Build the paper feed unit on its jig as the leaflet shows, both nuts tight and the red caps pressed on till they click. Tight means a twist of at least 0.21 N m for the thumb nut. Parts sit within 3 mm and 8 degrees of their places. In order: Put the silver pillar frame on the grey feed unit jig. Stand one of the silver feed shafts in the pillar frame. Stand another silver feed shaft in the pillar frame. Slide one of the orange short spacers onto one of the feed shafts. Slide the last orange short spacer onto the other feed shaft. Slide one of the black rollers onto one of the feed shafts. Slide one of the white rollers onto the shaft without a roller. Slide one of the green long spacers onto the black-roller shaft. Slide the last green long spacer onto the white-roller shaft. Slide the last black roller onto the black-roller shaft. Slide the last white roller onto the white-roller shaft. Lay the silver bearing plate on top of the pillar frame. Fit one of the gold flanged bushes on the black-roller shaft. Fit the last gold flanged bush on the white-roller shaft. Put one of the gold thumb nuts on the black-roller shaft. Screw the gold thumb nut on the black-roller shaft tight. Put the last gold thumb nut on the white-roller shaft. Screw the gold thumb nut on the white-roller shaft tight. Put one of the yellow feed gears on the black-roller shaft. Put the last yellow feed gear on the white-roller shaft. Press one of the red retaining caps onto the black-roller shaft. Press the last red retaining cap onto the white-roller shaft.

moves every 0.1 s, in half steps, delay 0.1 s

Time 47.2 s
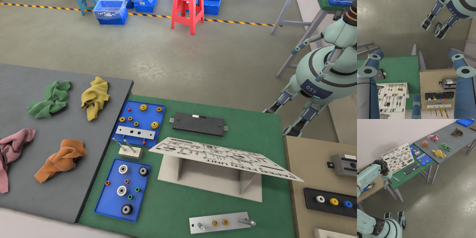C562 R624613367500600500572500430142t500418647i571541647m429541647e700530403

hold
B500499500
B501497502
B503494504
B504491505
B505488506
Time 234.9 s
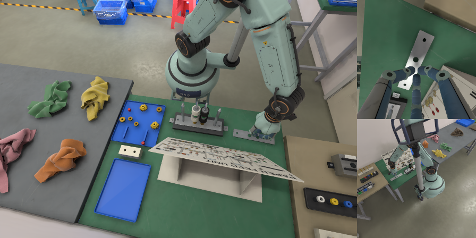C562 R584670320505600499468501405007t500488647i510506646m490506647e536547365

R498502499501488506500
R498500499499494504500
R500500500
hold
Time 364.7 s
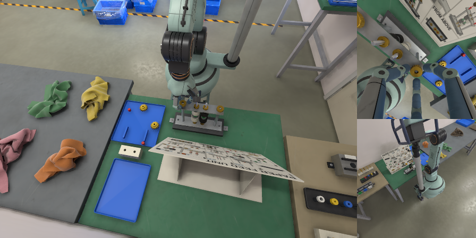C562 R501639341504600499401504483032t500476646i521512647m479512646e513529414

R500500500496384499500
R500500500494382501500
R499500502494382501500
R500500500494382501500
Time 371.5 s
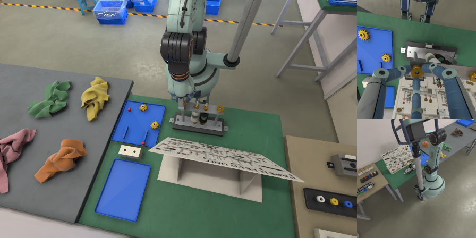C562 R501639341504600499590496456026t500479645i519510645m482510645e513529413

R500506503494392501500t500502501i497499500m499500501
R499504502497432500500t500504499i492496497m507496498
R500504500t500514494i480489490m519489490
R500502500500496500500t500522488i473484481m529483481
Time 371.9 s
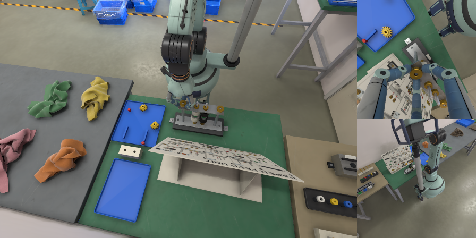C562 R501640342505600499596496528026t500479646i518510646m481511646e513530413

Rt500516492i480489488m522488487
Rt500514493i482489489m520489488
R500500500i482490490m519489489
Rt500513494i483490490
hold
R500500500500508500500m519490489
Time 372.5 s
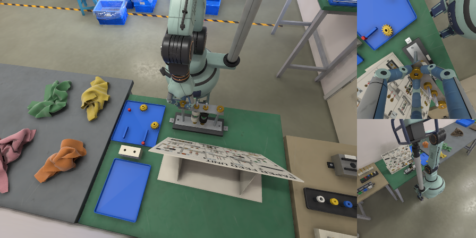C562 R502641341505600499595496530021t500481645i516509645m483509645e513530413

R500500500503550500500
R498500499506594499500
R500500500506612499500i482491490m518487489
R499500502506618499500t500515492i478491487m519484487
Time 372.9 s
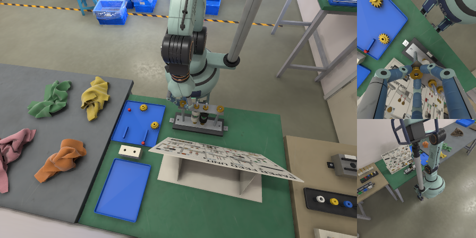C562 R502641341505600500600495494021t500481645i517507645m485512645e513530412

R497500500506618499500t500517491i476490485m521482485
R498500499506618499500t500518491i475490485m521481484
R498500499504616501500t500517491
R497500500506618499500i474490484m521480484
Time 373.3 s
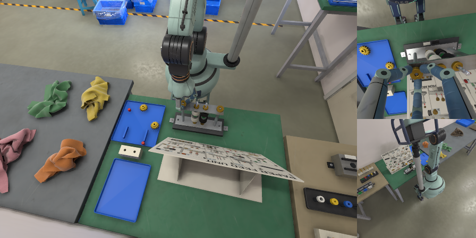C562 R502641341505600499559497419021t500482645i517507645m485512645e513530412

R497500500504616498500i474491484m520480485
R497500500506618499500
R497498500506618499500
R497498500506616499500
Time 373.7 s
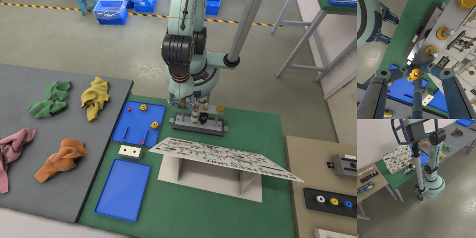C562 R502641341504600499473500404020t500482645i517507645m486512645e513530412

R499500502506618499500t500518490i473492484m519479485
R499500502506618499500
R497500500504616498500
R500500500504616498500t500520489i476492485m521481484
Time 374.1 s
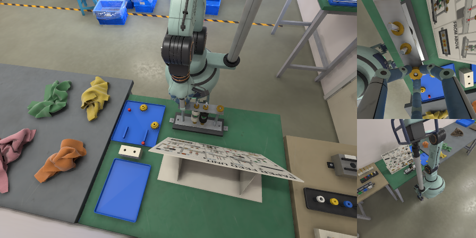C562 R502641341504600499408504460020t500480645i515507644m484510645e513530412

R500500500506616499500t500521488m523482483
R500500500506618499500
R500500500506618499500t500522488i477489485m525481482
R502500501504610498500t500517492i482491489m520485487
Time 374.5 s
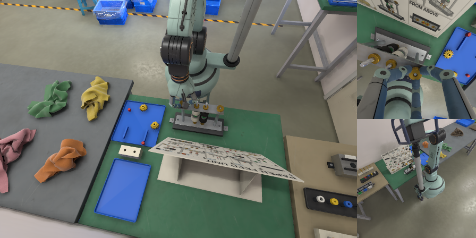C562 R501641341504600499411504545020t500480645i513509644m482509645e513530412

R502500501503570500500t500506498i494497497m507494497
R502498501500516500500t500499500i501500500m499500500
R503494500497454500500t500499500i501501500m499501500
R503492500496406502500
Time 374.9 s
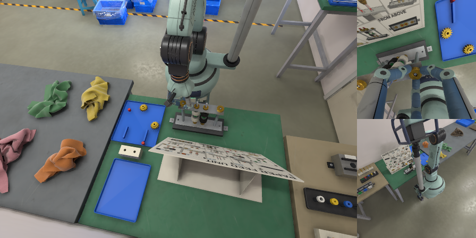C562 R501641341505600499444503583023t500479646i514509644m482509646e513530412

R501492498494386501500
R500494500494382501500
R500498500494384501500
R500500500494384501500t500500499i498498499
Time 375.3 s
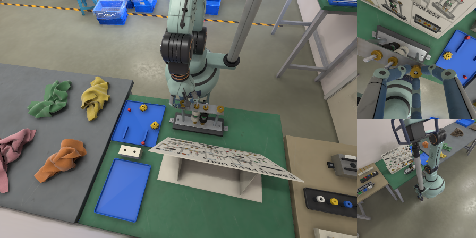C562 R501639341504600499402504519025t500478646i515510644m481510645e513529413

R500500500494384501500
R500500500496382502500
R500500500496384502500
R500500500496384499500t500501501
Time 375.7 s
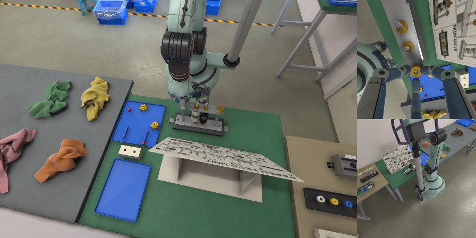C562 R501639341504600499424502435024t500478645i514510644m481510645e513529414

R499500502496382499500
R499500502494384501500t500501500i500498500
R500502503496382502500
R500502503496384502500i501496500
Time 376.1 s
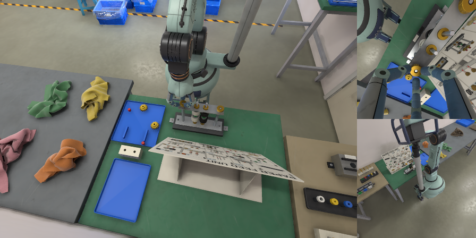C562 R501639341505600499501499400024t500479646i513511644m481510645e513529414

R500502500494382501500
R499502502494382501500
R499504502496382502500i501495499
R499506502496382502500
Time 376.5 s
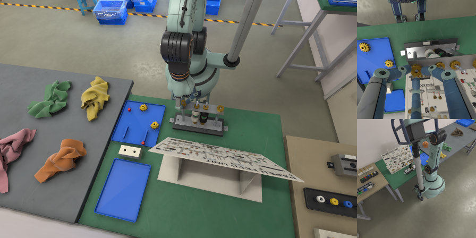C562 R502639341505600499578495437024t500479645i514511644m481510645e513529414

R497510500494384501500i501495500
R497512500494392501500t500501501i508499503m502500501
R497512498496430502500t500502499i501497501m506498498
hold
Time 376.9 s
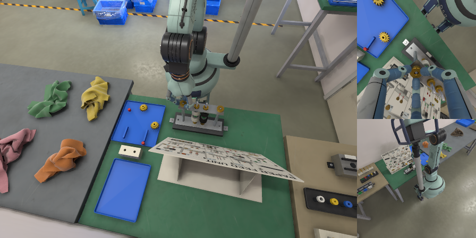C562 R502640342505600500598495519023t500479645i513510642m481510646e513529413

Rt500503499i494497499m507496497
R499502502500500500500t500503499i493497498m507496497
Rt500504499i492496497m508495496
R500502500t500504499i491496497m510495496
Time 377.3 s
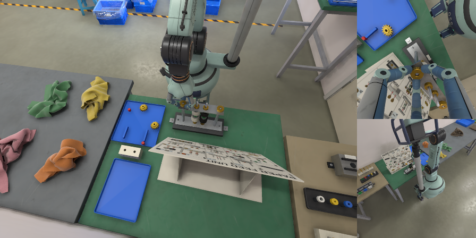C562 R501641341505600499595496529023t500481645i517509645m482510645e513530412

R500502500500508500500t500505498i490495496m511495495
R500502500502550501500i489495495m512494495
R500502500504594501500t500506497i488494494m513494494
R500502500506614499500t500507497i487494494m513493494
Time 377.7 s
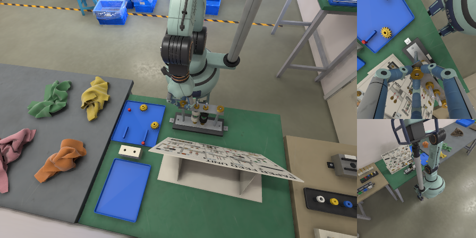C562 R501641341504600499599496515022t500482644i517509645m483510645e513530412

R498502499504620498500t500508496i485494493m514492493
R498502499506622499500t500509496i484494492
R498502499506620499500i482494491m515491492
R498500499506618499500t500510496i481493491
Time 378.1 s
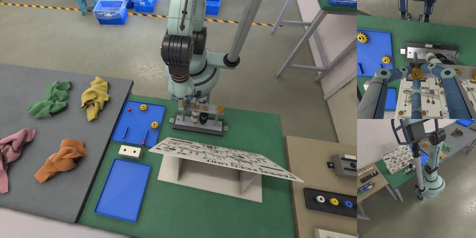C562 R501641341505600499575496434021t500482644i518508645m484510645e513530412

R498500499506620499500t500511495i480493490m516490491
R498502499506620499500t500512494i479493489m517489490
R500502500506618499500t500513494i478492488m518489490
R499500502506618499500t500514493i477492487m519489489
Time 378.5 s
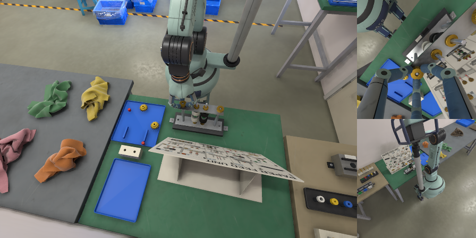C562 R501641341504600499496500400021t500482645i518508645m484509645e513530412

R497500500506618499500i476491486m520489488
R498500499506620499500t500516492i475491486m521489488
R498500499503612500500t500512494i481492490m516491491
R497500500503570500500t500504498i493498497m506497497
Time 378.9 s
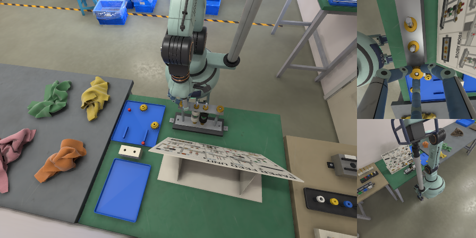C562 R502641341504600500420503440021t500482645i518507645m484508645e513530412

R496498499t500499500i501501500m499501500
R497498498500504500500t500499500i502502500
R498498499500494500500i501502500m499501500
R500496500497456500500t500501499
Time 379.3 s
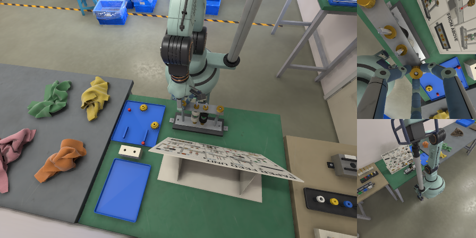C562 R501641341504600499406504467025t500479646i520507645m483509645e513530412

R502492501494414501500
R502492501494396501500t500502499
R500494500497394500500t500502499
R500498500497394500500
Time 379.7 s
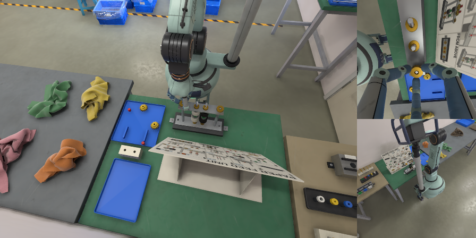C562 R501640341504600499436502423026t500479645i520509645m482509645e513529414

R500500500494392501500t500499501i500501501m499501501
R500500500494390501500t500498501
R500500500494392501500i500502501
R500504500496392502500t500498501i501502501m498501501
